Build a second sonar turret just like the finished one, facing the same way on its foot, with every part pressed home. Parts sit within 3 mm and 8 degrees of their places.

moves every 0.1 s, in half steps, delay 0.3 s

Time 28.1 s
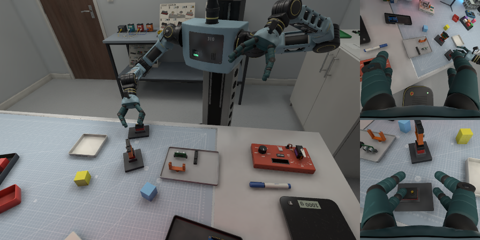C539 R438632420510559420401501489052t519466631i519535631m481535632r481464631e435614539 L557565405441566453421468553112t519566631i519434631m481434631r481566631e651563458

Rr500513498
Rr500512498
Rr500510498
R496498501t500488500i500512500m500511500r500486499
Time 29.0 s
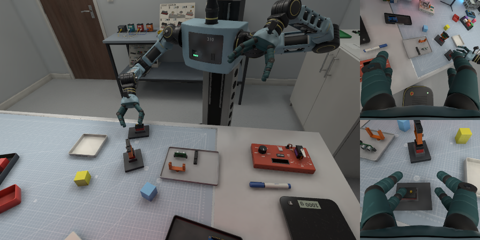C539 R437632420509560421401500488068t519458631i519542631m481541632r481459632e434613539 L556565405442566453421468552112t519566631i519434631m481434631r481566631e651563458

R592472405496516499500e552522390
R599480398494516499500e565520385
R603488397494518501500r500501500
R606492396494518501500r500501500
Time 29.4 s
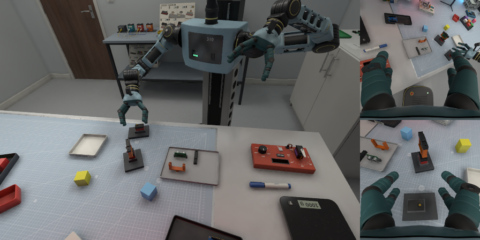C539 R444624412506559420400499492078t519453631i519547631m481547632r481450631e436614529 L556565405442566453421468552112t519566631i519434631m481434631r481566631e651563458

R606498396494518501500
R606502396494516501500e567468396
R606508396494516501500e543432395
R603514397494516501500e533404392
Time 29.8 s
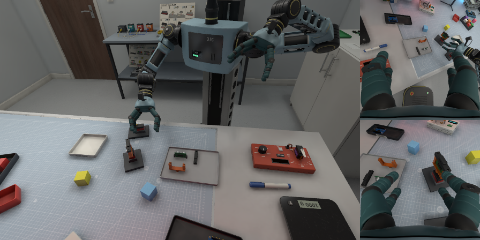C539 R460622395499558418400500501078t519453631i519547631m481547632r481452631e447617511 L556565405442566453421468552112t519566631i519434631m481434631r481566631e651563458

R592522405494516501500e544398399
R578528418496514501500e563412413
R558528437496512499500e569434435
R542530458e558454455
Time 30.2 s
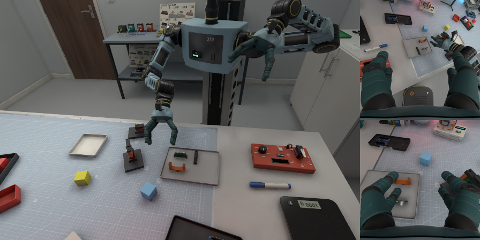C539 R478623377491555417401500511078t519453631i519547631m481547632r481453631e456608493 L556565405442566453421468552112t519566631i519434631m481434631r481566631e651563458

R523524476498504500500e540472474
R510516492
hold
R500502502
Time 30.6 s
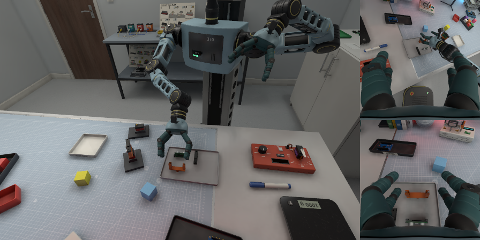C539 R489628365485554417402500518078t519453631i519547631m481547632r481453631e466596481 L556565405442566453421468552112t519566631i519434631m481434631r481566631e651563458

hold
hold
R498516502e504498499
R497534504498502500500e506498499
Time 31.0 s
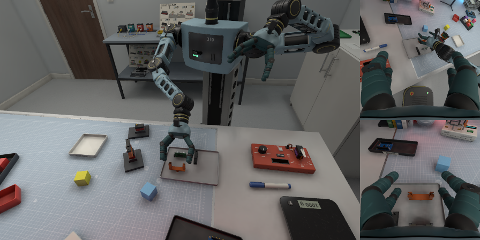C539 R490630363484553417402500518078t519453631i519547631m481547632r481453631e469594479 L556565405442566453421468552112t519566631i519434631m481434631r481566631e651563458

R497544504e511496496
R497540504e511494494
R497526504
hold
hold
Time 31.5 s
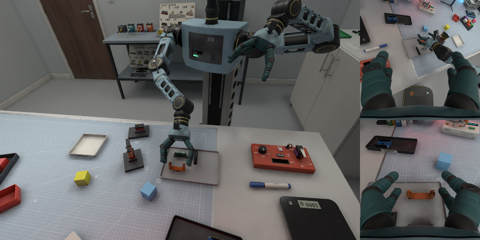C539 R490635363484553417402500519078t519453631i519547631m481547632r481453631e470594479 L556565405442566453421468552112t519566631i519434631m481434631r481566631e651563458

R502500502
hold
hold
hold
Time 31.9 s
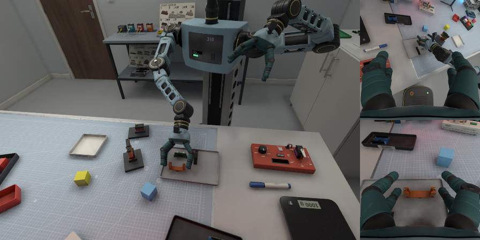C539 R490638363484553417402500519078t519453631i519547631m481547632r481453631e470593479 L556565405442566453421468552112t519566631i519434631m481434631r481566631e651563458

Rm500484500r500516500
Rm500484501r500516501
Rm500482499r500518499
Rm500482498r500518498
Rr500518498
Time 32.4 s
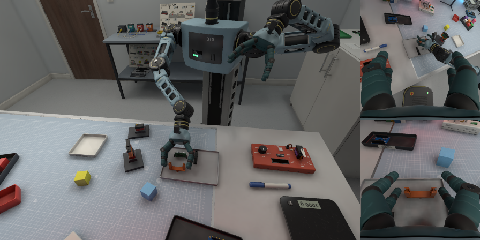C539 R490638363484553417402500519078t519453631i519547631m481547632r481453631e471593479 L556565405442566453421468552112t519566631i519434631m481434631r481566631e651563458

hold
hold
Rm500482498
hold
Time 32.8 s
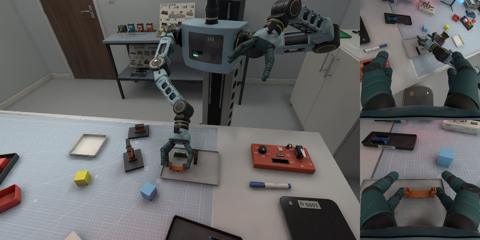C539 R490638363484553417402500519078t519453631i519547631m481537632r481462632e471593479 L556565405442566453421468552112t519566631i519434631m481434631r481566631e651563458

hold
R499484504
R497466505e485482495
R491444512500498500500e461472502
R479432524500496500500
R461428547500494500500
R445428568500490500500
R429438587500488500500
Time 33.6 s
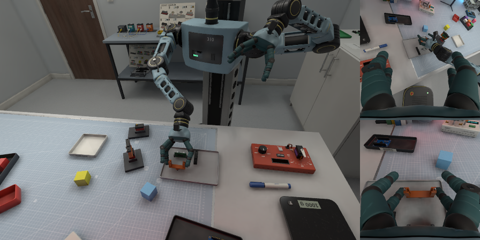C539 R490634363484553417402500519078t519453631i519547631m481537632r481462632e468591478 L556565405442566453421468552112t519566631i519434631m481434631r481566631e651563458

R420450598500486500500
R415462601500484500500
R415470605502484500500
R415478605502484500500
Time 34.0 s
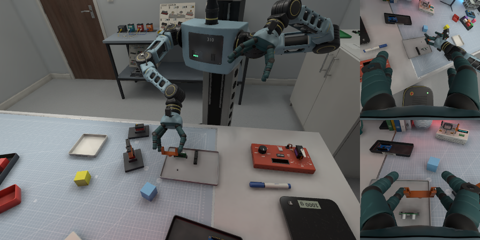C539 R482623372488552416401500515078t519453631i519547631m481537632r481462632e451587485 L556565405441566453421468553112t519566631i519434631m481434631r481566631e651563458

R414484607502484500500
R412492606500484500500
R412498606500482498500e440470628
R414504607500484498500e453466627
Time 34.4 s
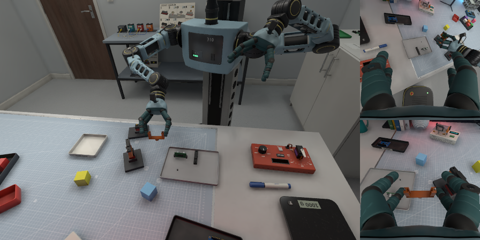C539 R469618389495553415400500506078t519453631i519547631m481537632r481462632e433584501 L556565405441566453421468553112t519566631i519434631m481434631r481566631e651563458

R417510603502484498500
R426516591502486500500
R437520577500488500500
R454524556500492500500
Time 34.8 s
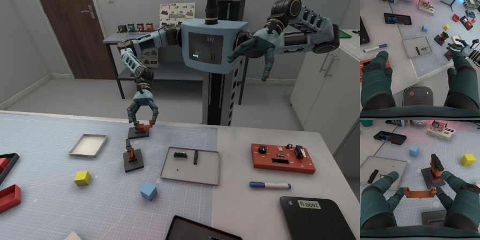C539 R455617406503552415400500497078t519453631i519547631m481537632r481462632e422580522 L556565405442566453421468553112t519566631i519434631m481434631r481566631e651563458

R470526537500494500500
R485520521
hold
hold
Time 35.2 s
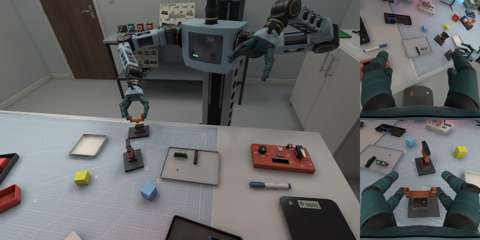C539 R444620419509553415401500490078t519453631i519547631m481537632r481462632e419576538 L556565405442566453421468553112t519566631i519434631m481434631r481566631e651563458

hold
R500500502
hold
R500502500
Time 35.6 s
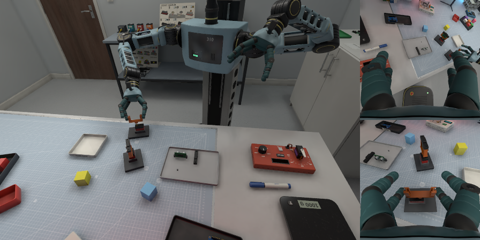C539 R442622421510553416401500488078t519453631i519547631m481537632r481462632e419577540 L556565405442566453421468552112t519566631i519434631m481434631r481566631e651563458

R498506498500500498500
R499508496
R498510498
R500508500500500498500
R502508502
R502508502
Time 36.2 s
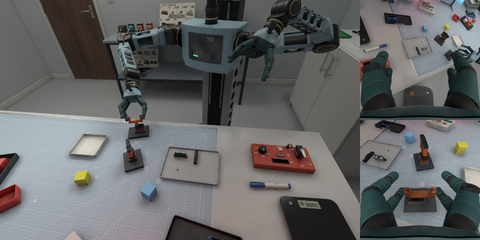C539 R442623421510553416401501488078t519453631i519547631m481537632r481462632e419577540 L556565405442566453421468552112t519566631i519434631m481434631r481566631e651563458

R502510502
R500510500
hold
R500502502
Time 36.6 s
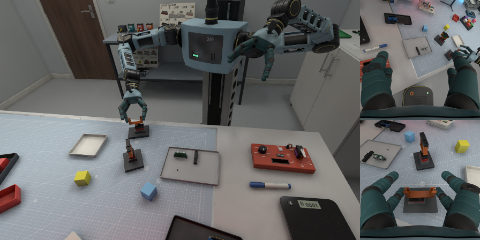C539 R442625421511553416401501488078t519453631i519547631m481537632r481462632e419577539 L556565405442566453421468552112t519566631i519434631m481434631r481566631e651563458

hold
hold
Rt500501500i500498500m500511500r500489500
Rm500516499r500484499
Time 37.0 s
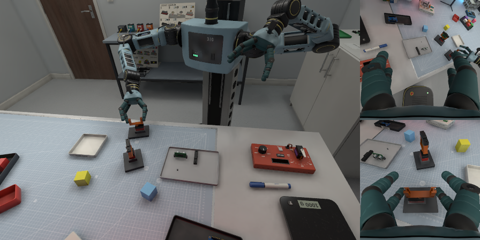C539 R442626420511553416401501488078t519453631i519547631m481537632r481462632e419578539 L556565405442566453421468552112t519566631i519434631m481434631r481566631e651563458

Rm500518498r500482498
Rm500510498r500489498
Rm500499499r500501499
Rm500494500r500507500
Rm500494500
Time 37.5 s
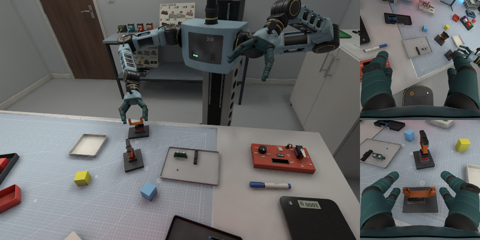C539 R442626420511553416401501488076t519454631i519546631m481551632r481448631e419578539 L556565405442566453421468552112t519566631i519434631m481434631r481566631e651563458

hold
Rm500498500
hold
Rr500501500
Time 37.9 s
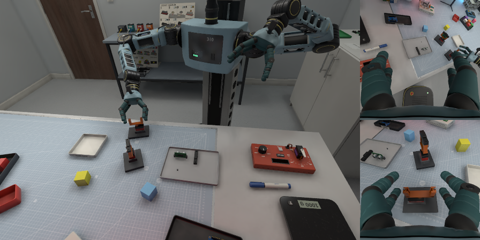C539 R442626420511553416401501488076t519454631i519546631m481547631r481452631e419578539 L556565405442566453421468552112t519566631i519434631m481434631r481566631e651563458

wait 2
R502482502
R502466502
R504454503
R512454502
R530464504
R549476508
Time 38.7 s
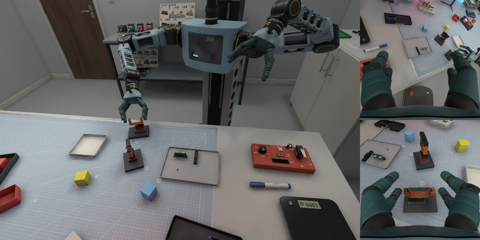C539 R442624421511553416401501488076t519454631i519546631m481546631r481454631e419577539 L556565405442566453421468552112t519566631i519434631m481434631r481566631e651563458

R561498511
R559518510
R543538507
R523552505
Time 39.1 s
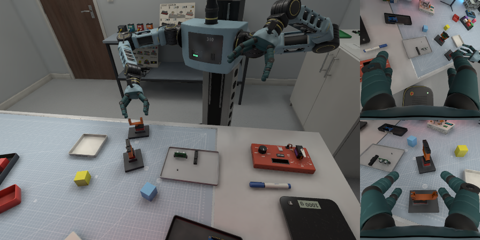C539 R446618421511553416401501488076t519454631i519546631m481546631r481454631e419576540 L556565405442566453421468552112t519566631i519434631m481434631r481566631e651563458

R508554502e504524493
R502550502e504518493
R502542502
R502536502
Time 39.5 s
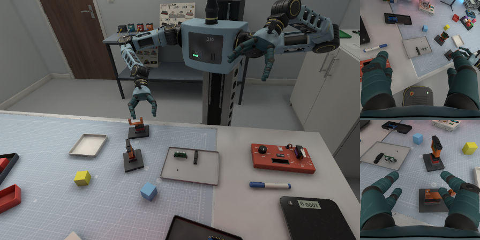C539 R453623422510553416401501488076t519454631i519546631m481546631r481454631e419580538 L556565405442566453421468552112t519566631i519434631m481434631r481566631e651563458

R502532502
R497526504m500497501
R495514503m500494502
R495504503m500491503
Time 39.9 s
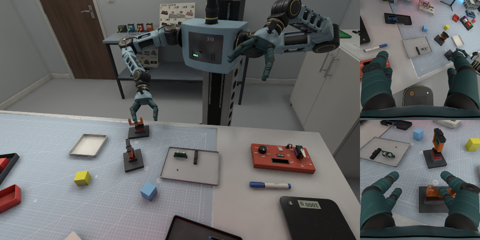C539 R454628422510552415401499488076t519454631i519546631m481548630r481454631e420583537 L557565405442566453421468553112t519566631i519434631m481434631r481566631e651563458

R496502501m500491503
Rm500489502
hold
Rm500491500
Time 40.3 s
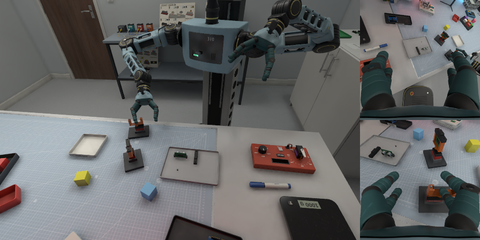C539 R454629422509552415401497488076t519454631i519546631m481547631r481454631e420583537 L557565405442566453421468552112t519566631i519434631m481434631r481566631e651563458

Rm500492499
Rm500495498
R502498502m500498498 L493500494498504500500t500488500i500512500m500512500r500488500
R502482502m500498498 L481498484496510499500
R502456502m500498499 L462500467494520499500t500489500i500511500m500511500r500489500
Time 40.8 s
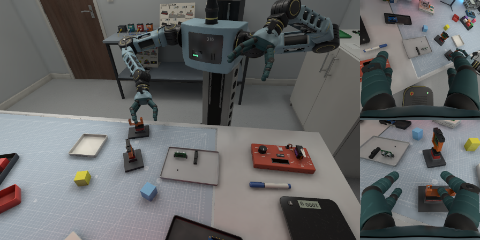C539 R453628422509553416401499488076t519454631i519546631m481545632r481454631e420582538 L556565405442566453421468553112t519566631i519434631m481434631r481566631e651563458

R502428502m500501500 L443502451490530498500t500489499i500510499m500510499r500490499
R494404507m500502501 L425510439486538497500t500489500i500511500m500511500r500489500
R482388517 L412522432484544497500t500489500i500511500m500511500r500489500
R463386531502500500500 L400536430482546498500t500488500i500512500m500512500r500488500
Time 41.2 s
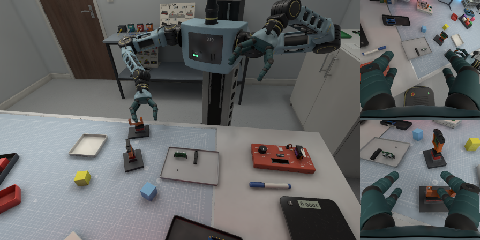C539 R453626422510553416401501488076t519454631i519546631m481543630r481454631e420581538 L554565402440566455424469557094t519555631i519445631m481445631r481555631e650563454

R443392547m500501501 L394550433482546500500t500488500i500512500m500512500r500488500
R426408562 L390562440482546500500t500488500i500511500m500511500r500489500
R413424572502498500500 L391574446481546502500t500488500i500512500m500512500r500488500
R404442580 L393586455483546503500t500489500i500512500m500512500r500488500
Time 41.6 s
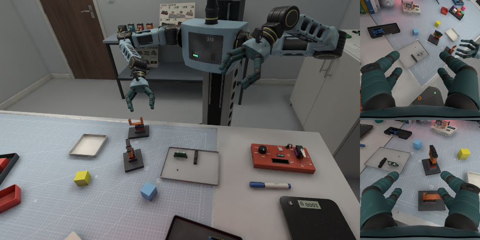C539 R451610424510554416401501489076t519454631i519546631m481545631r481454631e419573542 L540568392432564465439475575069t519542631i519456631m481456631r481544631e642564437

R397456583504500503500 L397596464483544505500t500495500i500511500m500511500r500489500
R394470584 L403606474485542505500t500496500i500506500m500506500r500494500
R394482586504500501500 L410614483484540507500i500502499m500502499r500498499
R399494581 L418620491484538507500t500493499i500507498m500507498r500493498e439552469
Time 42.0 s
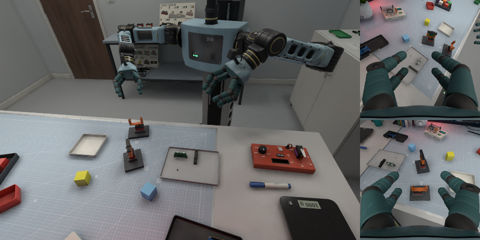C539 R438597435510555417401501488075t519454631i519546631m481546631r481454631e420568556 L522579382424562479461483590041t519527631i519470631m481470631r481530631e630570422

R411504573502498500500 L425626497486536507500t500499500i500501500m500501500r500499500e440554475
R428512559 L434630502486536507500t500496499i500507499m500507499r500493499
R451520541502500502500 L443636508488534508500t500502500i500499501m500499501r500501501
R470520524 L454632513488532508500
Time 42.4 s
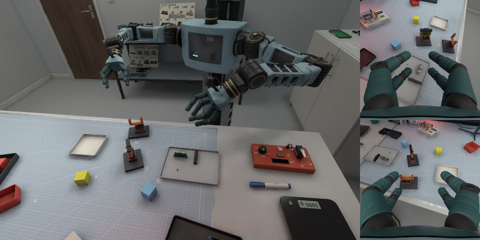C539 R421593448510556418401500489075t519454631i519546631m481546631r481454631e425569569 L506597378419558493484489598030t519522631i519476631m481476631r481524631e619579415

R485512513 L466624515491528506500
L476604515493522505500
L485580515495516503500
R502500502 L492554511495510503500
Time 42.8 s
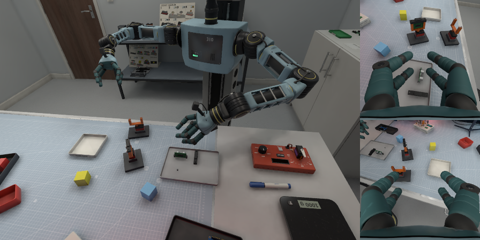C539 R411596456510557418401500488075t519454631i519546631m481546631r481454631e427569574 L496618379417555506505496600026t519521631i519479631m481479631r481521631e610589412

hold
hold
L502502502500500500500
hold
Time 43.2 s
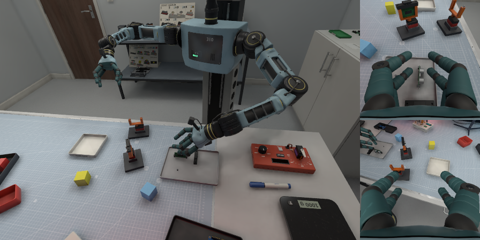C539 R410596456509557418401500488075t519454631i519546631m481546631r481454631e427569574 L493633382417553514516499599028t519522631i519478631m481478631r481522631e604596413

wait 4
R504498501
hold
hold
L504498503
hold
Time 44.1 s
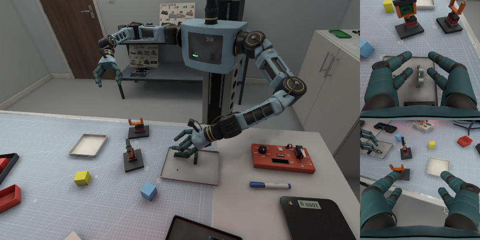C539 R410596456509557418401500488075t519454631i519546631m481546631r481454631e427569574 L492634382416553514516500599028t519522631i519478631m481478631r481522631e604597413

hold
L502516502500504500500
L500532502500506500500
L500542502500506502500
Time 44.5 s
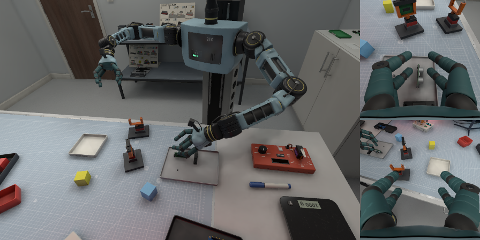C539 R410596456509557418401500488075t519454631i519546631m481546631r481454631e427569574 L493634382416553514516500599028t519522631i519478631m481478631r481522631e604597413

L500540500
L502528500500502500500
hold
hold
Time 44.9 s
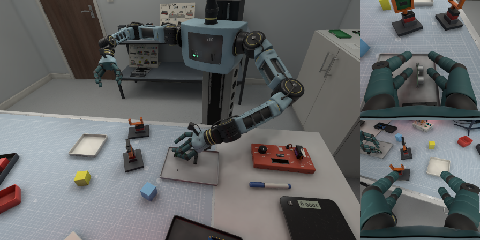C539 R410596456509557418401500488075t519454631i519546631m481546631r481454631e427569574 L492639382417553516519500598028t519522631i519478631m481478631r481522631e603599414

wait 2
Lm500508500r500492500
Lm500515497r500485497
Lm500515496r500485496
Lm500515495r500485495
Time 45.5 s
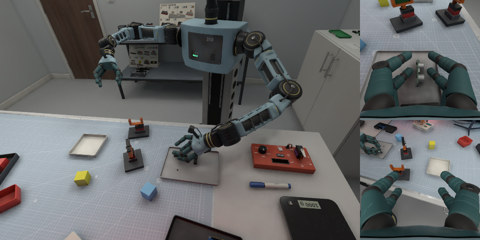C539 R410596456509557418401500488075t519454631i519546631m481546631r481454631e427569574 L492642382417553517520500598028t519522631i519478631m481478631r481522631e602601414

Lm500515494r500485494
Lm500516493r500484493
hold
hold
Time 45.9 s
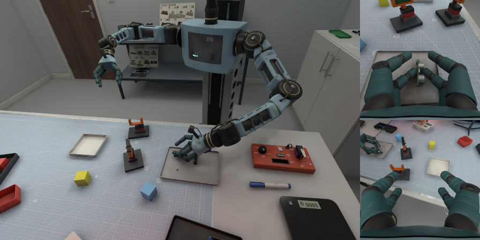C539 R410596456509557418401500488075t519454631i519546631m481546631r481454631e427569574 L492642382417553517520500598028t519522631i519478631m481488630r481511630e602600414

hold
L502482502
L500462502
L497436505
L487416514500498500500
L467402530500494502500
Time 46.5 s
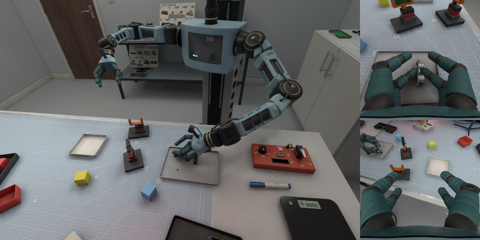C539 R410596456509557418401500488075t519454631i519546631m481546631r481454631e427569574 L492641382417553517520500598028t519522631i519478631m481488630r481511630e602600414

L445400548500490502500
L423412566500486502500e470462477
L408426577500484500500e454466476
L400442585500482500500
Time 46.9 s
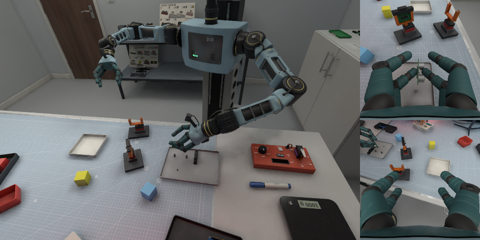C539 R410596456509557418401500488075t519454631i519546631m481546631r481454631e427569574 L489628385417553515518500598028t519522631i519478631m481488630r481511630e603596412

L396454588500482502500
R502498500 L393466592500480502500
L391476592500480502500
L390488593500480502500
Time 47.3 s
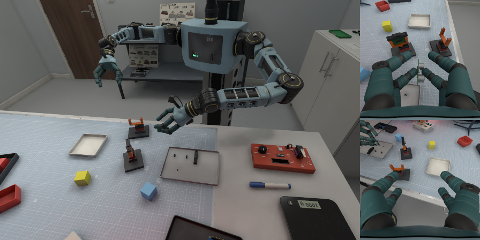C539 R410596456509557418401500488075t519454631i519546631m481546631r481454631e427569574 L474616396416554507509500600029t519522631i519477631m481488630r481511630e597590409

L393496590500480502500
L403506582500480502500
L418514571500482502500
L440522553
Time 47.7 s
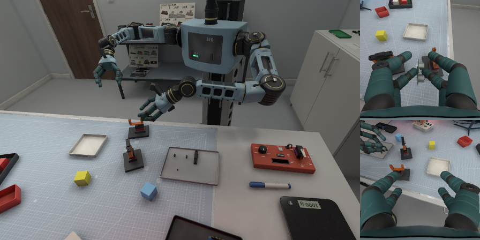C539 R410596456509557418401500488075t519454631i519546631m481546631r481454631e427569574 L456613411415553498498500600029t519522631i519477631m481488630r481511630e581590408

L462524535500492500500
L482520519
hold
hold
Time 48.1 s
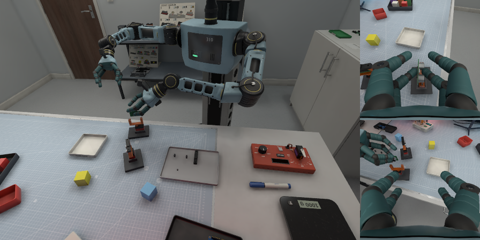C539 R410596456509557418401500488075t519454631i519546631m481546631r481454631e427569574 L442615422416553491490501599029t519522631i519477631m481488630r481511630e565594412

hold
hold
hold
hold
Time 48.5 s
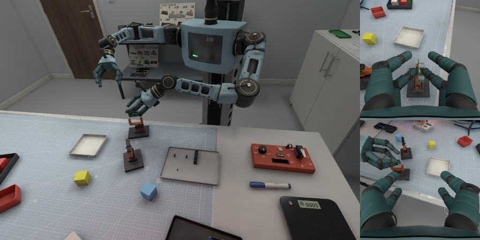C539 R410596456509557418401500488075t519454631i519546631m481546631r481454631e427569574 L440617423416553490488501599029t519522631i519477631m481488630r481511630e561596414

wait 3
L500500498506496491500
L499504496512496484500
L498506498514494481500
L500508498512496482500
L502510498
L502510500
